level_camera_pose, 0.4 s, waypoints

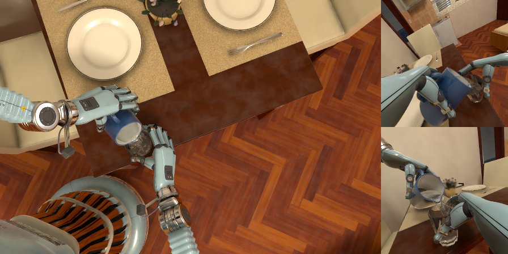R -147 1088 81, -75 61 26, 24 -12 96, 67, tips 17 47 130, 25 132 128, 7 129 127, -11 126 122, -28 129 106. L -203 1006 148, -8 96 -26, -82 -21 -53, 85, tips 15 -41 130, 25 -143 128, 6 -144 128, -12 -142 122, -28 -142 106. Camera 1148, 0 99 12, 100 0 0
R463772270425561526524488596067t500500500i500500500m500500500r500500500l500500500 L449752287492596474418479447085t500500500i500500500m500500500r500500500l500500500

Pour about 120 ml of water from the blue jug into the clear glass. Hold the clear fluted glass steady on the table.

R463772270425561527524488596053t500510500i499483500m500493499r500501500 L449753288501593464415482450071t500486500i499516502m500509500r500505500
